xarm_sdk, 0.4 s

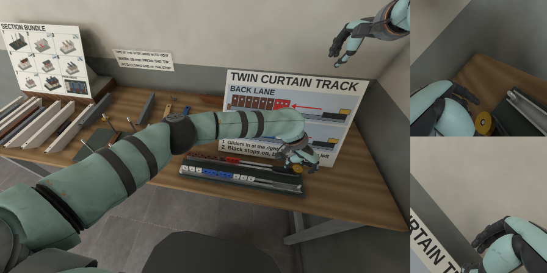R 606 -232 339, 20 2 -98, 97 9 21, 26, tips 13 20 105, 18 58 106, 4 59 105. L 427 -227 58, -4 0 -100, 8 100 -1, 40, tips 13 -3 104, 13 -76 105, 6 -36 63. Base. Head 12 46. Camera 124 14 550, 61 14 -78, 20 -98 -2
right.set_servo_cartesian([605.6, -231.9, 339.1, 168.1, 0.1, 95.5])
right.set_gripper_position(273)
right.move_thumb(12.7, 20.1, 104.7)
right.move_index(17.6, 58.4, 105.5)
right.move_middle(4.0, 58.8, 105.2)
left.set_servo_cartesian([426.8, -226.6, 58.1, -179.6, -2.3, 175.4])
left.set_gripper_position(426)
left.move_thumb(12.9, -3.4, 104.5)
left.move_index(13.1, -76.3, 105.5)
left.move_middle(5.6, -36.5, 62.5)
base.move(0.0, 0.0, 0.0)
head.move(11.5, 45.9)

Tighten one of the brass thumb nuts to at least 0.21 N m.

right.set_servo_cartesian([605.6, -232.0, 339.1, 168.1, 0.1, 95.5])
right.set_gripper_position(274)
right.move_thumb(12.8, 20.0, 104.7)
right.move_index(17.6, 58.4, 105.6)
right.move_middle(4.0, 59.1, 105.1)
left.set_servo_cartesian([428.5, -227.7, 65.0, -179.9, -1.4, 187.6])
left.set_gripper_position(638)
left.move_thumb(13.0, 10.2, 103.5)
left.move_index(13.1, -89.0, 104.0)
left.move_middle(5.6, -36.5, 61.8)
head.move(11.7, 45.8)
